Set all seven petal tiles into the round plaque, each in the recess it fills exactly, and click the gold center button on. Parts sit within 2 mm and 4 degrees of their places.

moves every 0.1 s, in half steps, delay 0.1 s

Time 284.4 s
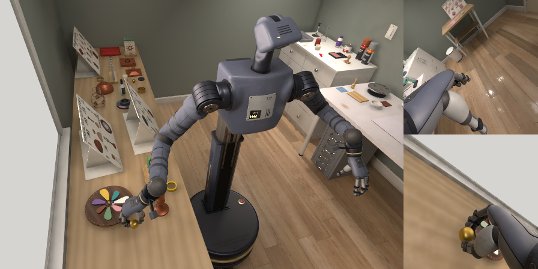C541 R449750398501600500402501482029t515523624i524567626m507567625r489543556l478542550e471711483 L685729445500600500468500595096t515512623i521394624m504394625r487393622l472396602e673695547

R422510538500526502500
R425512544500528500500
R430514549500528500500
R438514554500520502500e495490526
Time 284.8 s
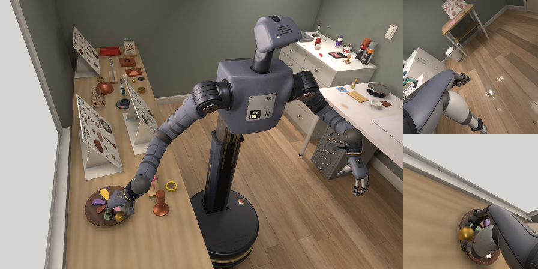C541 R430753408501600500400501506029t516522624i524567626m507566625r489543556l478542550e470710486 L685729445500600500468500595096t515512623i521394624m504394625r487393622l472396602e673695547

R445516558500510502500
R448520564
R453522567
R462520563t499509498
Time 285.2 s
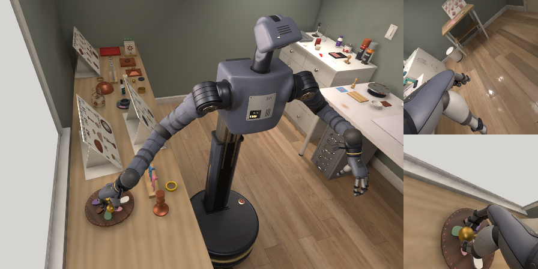C541 R418758421500600500401500513029t516522624i524567626m507566625r489543556l478542550e470708493 L685729445500600500468500595096t515512623i521394624m504394625r487393622l472396602e673695547

R469518555e502486540
R476512544
R486508533
R492506522
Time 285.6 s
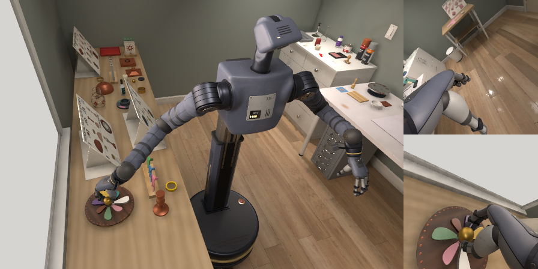C541 R411761432500600500401500513029t515522624i524567626m507566625r489543556l478542550e470705502 L685729445500600500468500595096t515512623i521394624m504394625r487393622l472396602e673695547

R494504511
hold
R500500502
hold
hold
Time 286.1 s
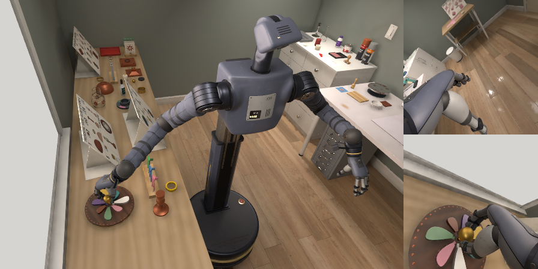C541 R411762435500600500401500513029t515522624i524567626m507566625r489543556l478542550e471704504 L685729445500600500468500595096t515512623i521394624m504394625r487393622l472396602e673695547

hold
hold
R502500498
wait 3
R500502498
R502506498
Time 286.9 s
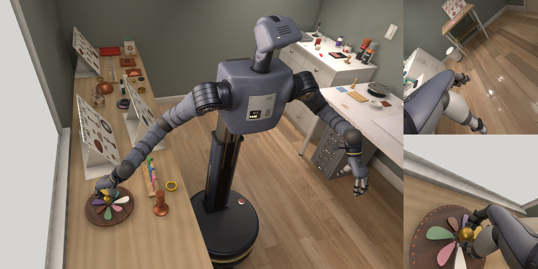C541 R411762435500600500401500513029t515522624i524567626m507566625r489543556l478542550e471704504 L685729445500600500468500595096t515512623i521394624m504394625r487393622l472396602e673695547

R502514500502500502500
R503518504505500503500
R503520504
R502522502
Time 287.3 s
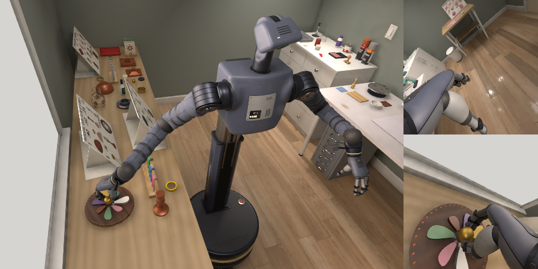C541 R411765435499600502401499513029t515522624i524567626m507566625r489543556l478542550e472705503 L685729445500600500468500595096t515512623i521394624m504394625r487393622l472396602e673695547

R500522502
R498518500
R500510498
R500504498e495496497
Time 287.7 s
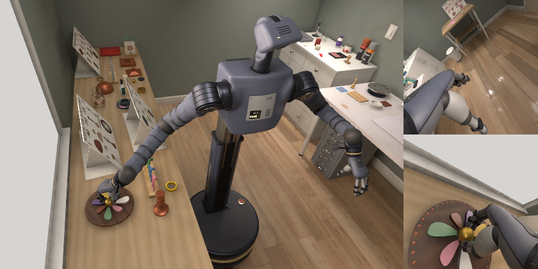C541 R411769435499600502401499513029t515522624i524567626m507566625r489543556l478542550e473707502 L685729445500600500468500595096t515512623i521394624m504394625r487393622l472396602e673695547

hold
hold
hold
R503502504502502502500
